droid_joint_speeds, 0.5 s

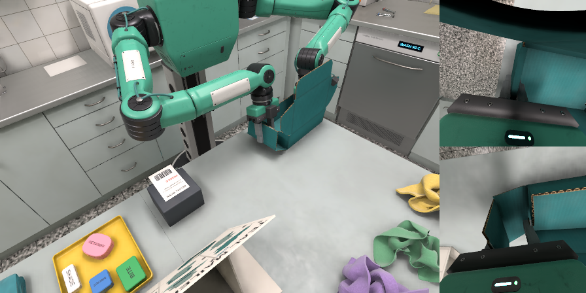R joints 78 20 -92 111 -118 93 -98, 514 -15 50, 26 -9 -96, -13 98 -12, 46. L joints 76 54 -94 123 -111 82 -101, 476 230 22, 8 3 -100, 13 -99 -2, 9. Torso joints 651. Camera 997 -459 625, -64 35 -68, 55 83 -10

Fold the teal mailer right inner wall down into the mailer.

[-0.02, 0.03, 0.07, 0.00, 0.06, -0.07, -0.03, 0.65, 0.00, 0.00, 0.00, 0.00, 0.00, 0.00, 0.00, 0.96, 0.000]
